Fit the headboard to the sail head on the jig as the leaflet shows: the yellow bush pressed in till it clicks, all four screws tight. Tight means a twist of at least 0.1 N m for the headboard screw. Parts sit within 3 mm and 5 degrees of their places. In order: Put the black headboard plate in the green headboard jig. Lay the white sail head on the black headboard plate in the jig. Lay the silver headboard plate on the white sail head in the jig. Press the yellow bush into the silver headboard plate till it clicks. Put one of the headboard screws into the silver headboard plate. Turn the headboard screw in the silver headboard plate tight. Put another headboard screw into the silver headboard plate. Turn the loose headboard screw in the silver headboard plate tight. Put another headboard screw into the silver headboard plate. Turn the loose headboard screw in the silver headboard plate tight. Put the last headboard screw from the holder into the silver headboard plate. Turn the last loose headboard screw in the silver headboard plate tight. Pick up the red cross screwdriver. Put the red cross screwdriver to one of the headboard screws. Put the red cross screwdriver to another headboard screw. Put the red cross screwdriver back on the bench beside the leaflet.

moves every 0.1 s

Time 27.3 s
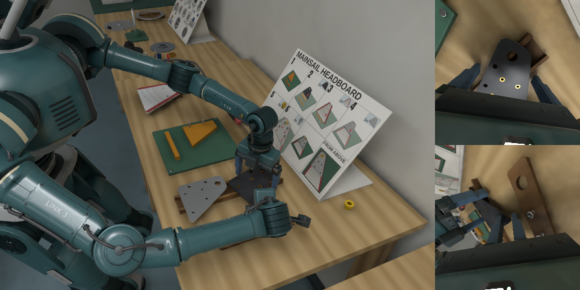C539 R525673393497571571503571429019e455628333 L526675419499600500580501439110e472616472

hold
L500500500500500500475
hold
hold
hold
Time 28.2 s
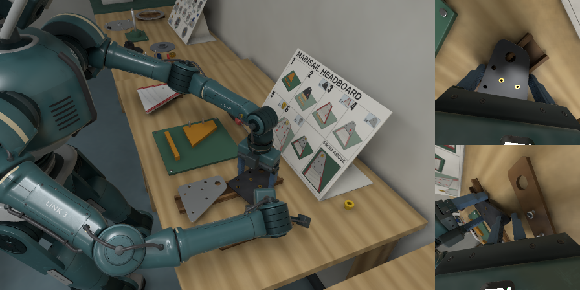C539 R525673393497571571503571429019e455628333 L526675419499600500580501440092e472616472

L500500500500500500500
hold
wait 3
R500495500 L500495500
R500491500 L500491500
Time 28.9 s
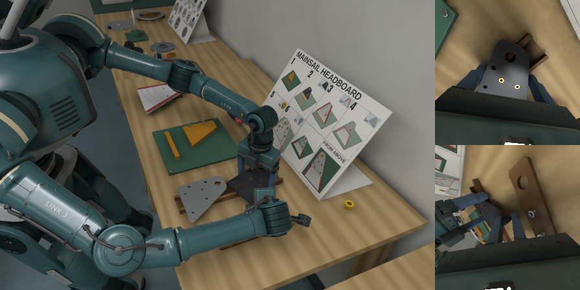C539 R526672393497571571503571429019e455628333 L526674419499600500580501440092e472616472

R500489500 L500489500
R500490500 L500489499
R500494500 L500493499
R500498500
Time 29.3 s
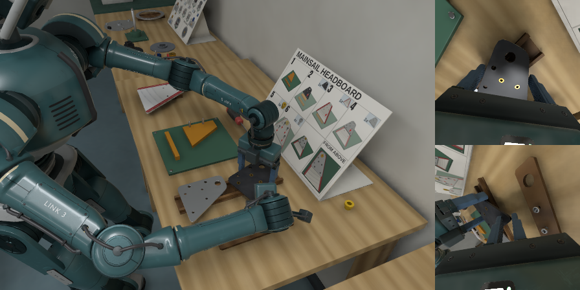C539 R526668393497571571503571429019e455627332 L526670419499600500580501440092e473614472

hold
hold
hold
R500500501
hold
R500500501 L500499500
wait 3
R498491502500501500500 L499491501
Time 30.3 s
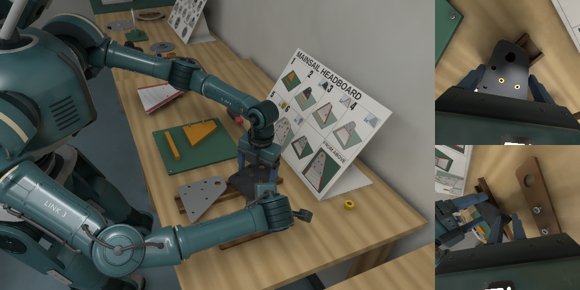C539 R526668393497571571503571429020e455627332 L526670419499600500580501440092e473614472

R496483505 L497482504500501500500
R490482513500502500500 L492482512500502500500
R484487521500503501500 L487487521500503500500
R480493527500503501500 L484493527500503500500
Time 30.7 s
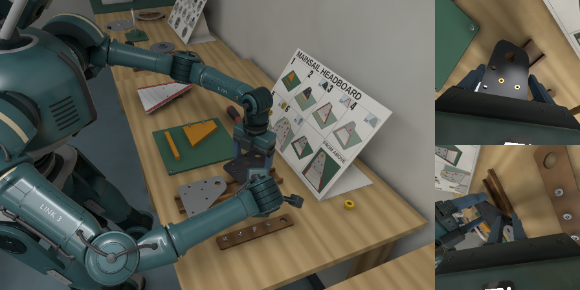C539 R520661400500571570500570429019e454627328 L522663426500600500578500437092e473613481

R478498530500504500500 L481497529500504501500
R477500531500504500500 L480500530500504501500
R477500530500504500500 L481500530500504500500
R477499531501504500500 L481500531500504501500
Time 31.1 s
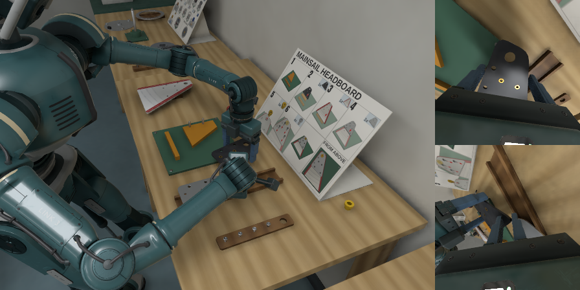C539 R510661414504571570496570429019e451631327 L513663439500600500573500432092e469615497

R477500531501504500500 L481500531500504501500
R477500531500504500500 L481500531500504500500
R476500531500504501500 L480500530500504500500
R477500531500504501500 L481500530500504501500
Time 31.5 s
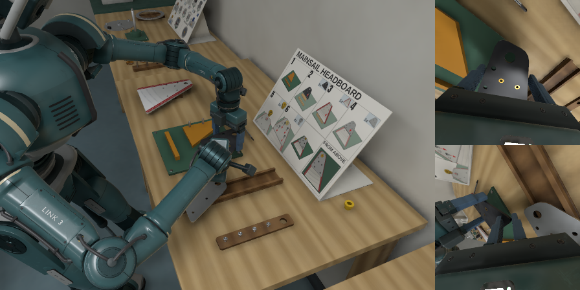C539 R500661427509571570491570429019e450634329 L504663452500600500569500427092e462616512

R477500531500504500500 L481500530500504501500
R477500531500504500500 L481500530500504500500
R477499531500504500500 L481500530500504500500
R477500531501504500500 L481500530500504501500
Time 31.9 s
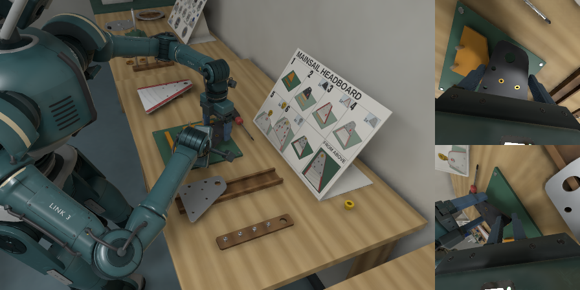C539 R490661441513571569487570430019e451637335 L496663466500600500564500423092e453615525

R478500530501504500500 L481499530500504501500
R478500530500504500500 L481500529501504500500
R480501528500504500500 L483501527501503500500
R484504521500503500500 L487504521500502500500
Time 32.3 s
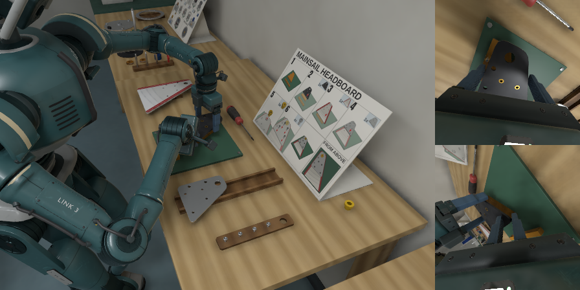C539 R480662454517571569483571432019e450641345 L488664478500600500560501420091e442612535

R490506513 L492506513500502500500
R495505507 L496504506
L499501502500500501504
hold
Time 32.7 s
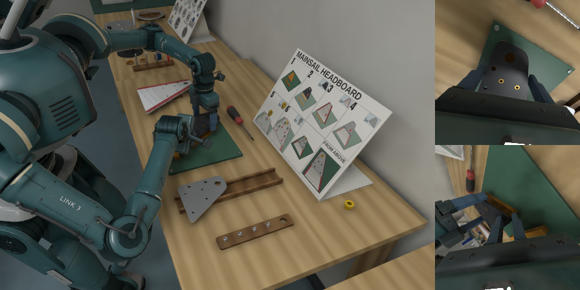C539 R478663456518571568482571431019e450642348 L487665481499600500559501419091e438611538

L500499500500500500500
hold
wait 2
R500500500500501500500
R500501500 L500500500
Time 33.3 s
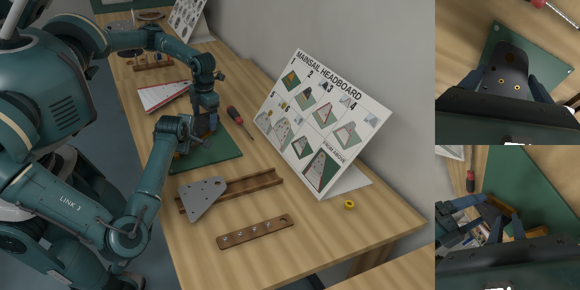C539 R479663456518571568482571432019e450642348 L487665481499600500559501419091e438611538

R499502502501502499500 L500501501501502499500
R499503502501502499500 L501503501501503499500
R499504502 L500503501
R499505501 L500503500
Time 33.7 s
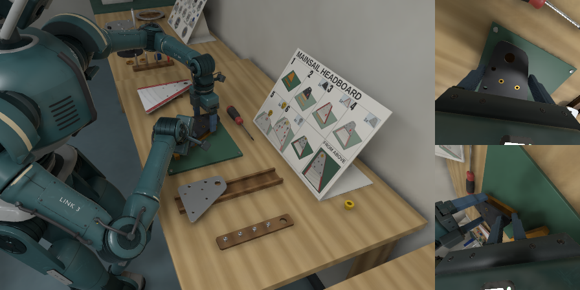C539 R478665457520570568481571433019e449644348 L487666481500600501556501417091e438611538

R499505500 L500504500
R500505500 L500504500
R500505500 L500504500
R500504500 L500505500
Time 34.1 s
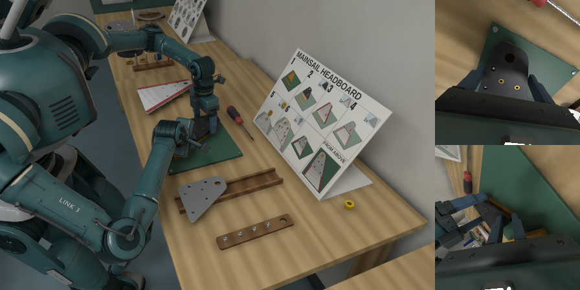C539 R478667457520570568481571432019e448645348 L487668481500600501556501417091e438612538

R500504500 L500505500
R500505500 L500505500
R500505500 L500504500
R500505500 L500504500
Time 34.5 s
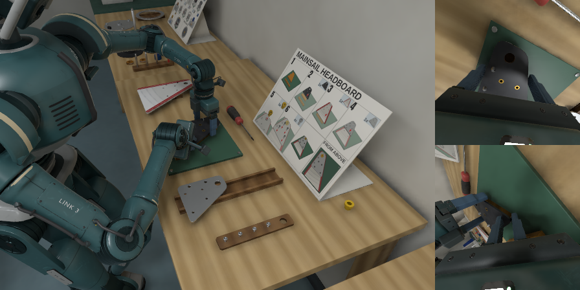C539 R478669457520570568481571433019e447645348 L487671481500600501556501417091e438612538

R500505500 L500504500
R500505500 L500504500
hold
hold
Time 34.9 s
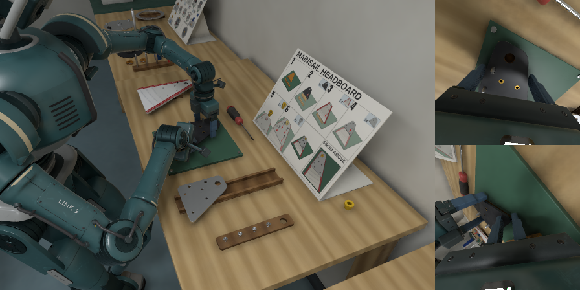C539 R478671457520570568481571433019e446646348 L487672481500600501556501417091e438613538

R500500499
R499500497 L500501500
R498499494 L500502500
R498499492 L499502500
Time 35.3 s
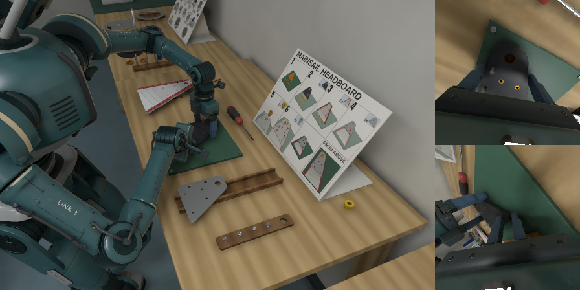C539 R478671455520570568481571433019e446646347 L487673481500600501556501417091e438613538

R497499491 L500502499
R497498490
R497497491 L500501500500500500519
R498498495
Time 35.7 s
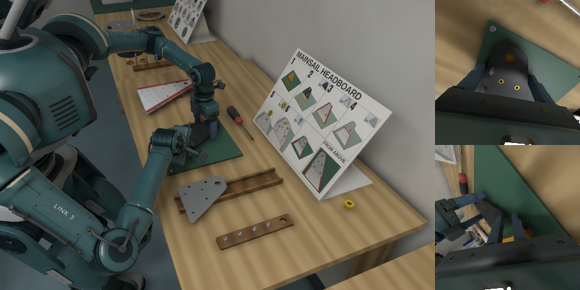C539 R476670451520570568481571433019e445646343 L487673481500600501556501417096e438613537

hold
hold
R500500500
hold
R500498500 L500498500
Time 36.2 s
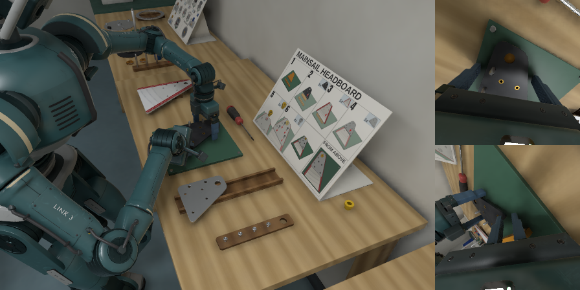C539 R476670451520570568481571433019e445646342 L487673481500600501556501417110e438613537

R500491500 L500491500
R500483500 L500483500
R500478500 L499477500
R500475500 L500475500
